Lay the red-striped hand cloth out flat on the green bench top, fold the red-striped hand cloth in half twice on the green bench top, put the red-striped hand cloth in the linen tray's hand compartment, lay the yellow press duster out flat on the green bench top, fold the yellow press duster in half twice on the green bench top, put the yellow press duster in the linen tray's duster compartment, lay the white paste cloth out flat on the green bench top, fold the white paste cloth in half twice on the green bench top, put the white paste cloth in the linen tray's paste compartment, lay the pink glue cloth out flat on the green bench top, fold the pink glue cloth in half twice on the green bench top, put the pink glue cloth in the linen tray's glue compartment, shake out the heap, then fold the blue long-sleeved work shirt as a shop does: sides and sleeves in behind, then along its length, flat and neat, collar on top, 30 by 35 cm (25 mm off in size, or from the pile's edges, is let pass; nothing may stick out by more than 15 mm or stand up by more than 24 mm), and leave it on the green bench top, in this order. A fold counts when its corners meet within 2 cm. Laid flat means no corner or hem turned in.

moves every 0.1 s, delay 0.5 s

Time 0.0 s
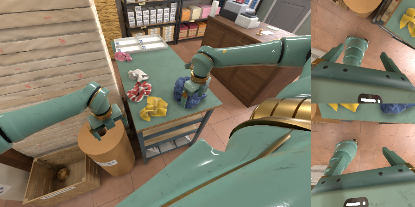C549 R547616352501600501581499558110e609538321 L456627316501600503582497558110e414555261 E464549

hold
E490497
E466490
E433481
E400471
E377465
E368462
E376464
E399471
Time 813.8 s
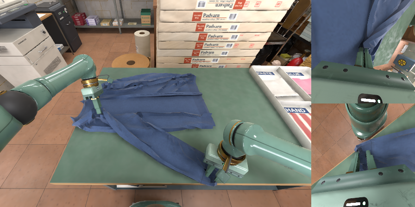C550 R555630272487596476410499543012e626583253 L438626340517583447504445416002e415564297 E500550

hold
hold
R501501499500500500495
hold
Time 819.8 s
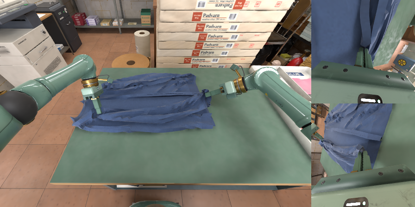C550 R566614359432568528571550550003e618576273 L438626340517583447504445416002e415564297 E500550

R500500500500501500500
hold
hold
R500499499
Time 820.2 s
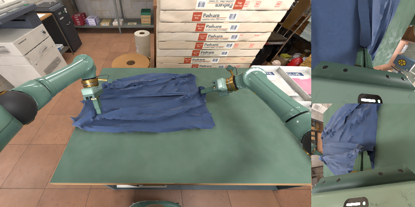C550 R565620371438570535578555530003e610578280 L438626340517583447504445416002e415564297 E500550

hold
hold
R500502499
R499505498500500500515 L500500499500500500514
R499503498500501500509 L500499500500500500508
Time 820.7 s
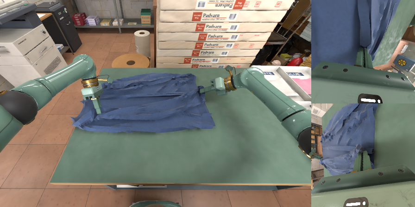C550 R565620371438570536579555528003e610578280 L438626340517583447504445416002e415564297 E500550

R501499499500501500512 L500498501500500500512
R502496499 L500498502
R502495499500500500509 L500497502500500500505
R507489496 L500489503502500500500
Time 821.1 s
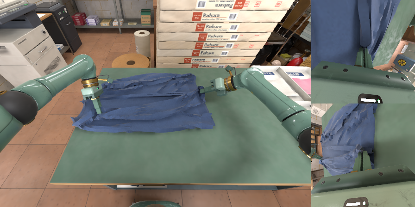C550 R565621371438570536579555528003e610578280 L438626340517583447504445416002e415564297 E500550

R513483492500499500503 L499481504505500500505
R516478490 L498476505506500500500
R515478491500500500500 L498476505505500500500
R510485495 L499485503503500500500
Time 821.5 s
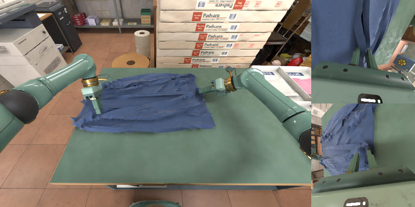C550 R565621371439570537579555528026e611578279 L438626340517583446504445416025e416564298 E500550

hold
R500499499 L500499500
hold
L500499499
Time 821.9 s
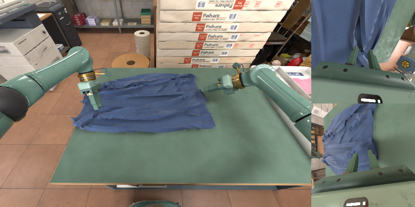C550 R572613368439570537579554528029e617574276 L438617343517587453504452413030e411559297 E500550

hold
R497499497499500499507 L501498498501497502507
R492497490496501496500 L503496495502492505500
R487494485494501493514 L503493493503487507506
